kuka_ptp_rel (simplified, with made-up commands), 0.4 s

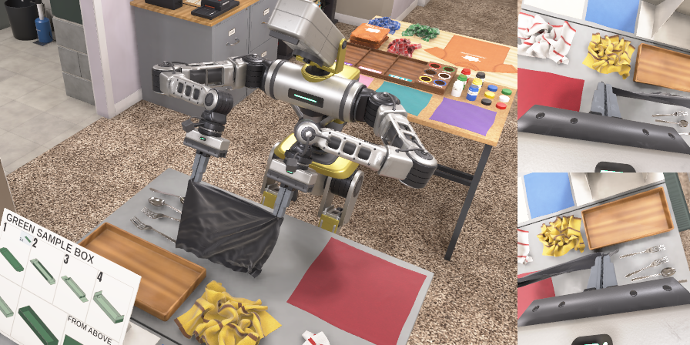R joints 96 34 -81 104 -110 90 -111, 518 -114 1091, 50 0 -87, -1 -100 0, 2. L joints 91 39 -75 106 68 -91 64, 519 139 1091, 50 -2 -87, -1 -100 2, 2. Torso joints 432. Base. Camera 1433 566 1952, -71 -38 -59, -50 86 5

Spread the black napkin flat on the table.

R: PTP_REL {A1 -2.71, A2 1.49, A3 -1.36, A4 5.41, A5 -0.13, A6 0.35, A7 4.31}
R: GRIP(0.0)
L: PTP_REL {A1 -3.28, A2 2.12, A3 -1.03, A4 5.55, A5 -0.16, A6 -0.07, A7 3.47}
L: GRIP(0.0)
